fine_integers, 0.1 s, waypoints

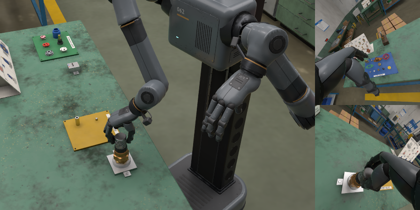R 497 29 120, -1 0 -100, 68 -74 -1, 36, tips 16 20 124, 26 73 124, 6 71 124, -14 43 56. L 452 404 430, 0 0 -100, -100 0 0, 96, tips 17 13 122, 29 -106 123, 6 -107 125, -18 -107 121. Base. Camera 1121 857 1106, -54 -56 -63, -73 68 2
49684,2921,12035,-29220,-11361,60,3591,1638,1959,12355,2589,7279,12437,560,7121,12402,-1357,4286,5623,45177,40438,43022,22212,-22214,1,9600,1684,1263,12196,2906,-10598,12349,560,-10691,12459,-1799,-10702,12099,0,0,0

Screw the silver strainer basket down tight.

49831,2785,12035,-27243,-15609,42,4765,1630,1192,12358,2695,8036,12437,560,7985,12402,-1356,4186,5923,45197,40522,43012,22207,-22214,-3,9600,1684,1264,12196,2906,-10598,12349,560,-10691,12459,-1799,-10702,12099,-2,-3,-5
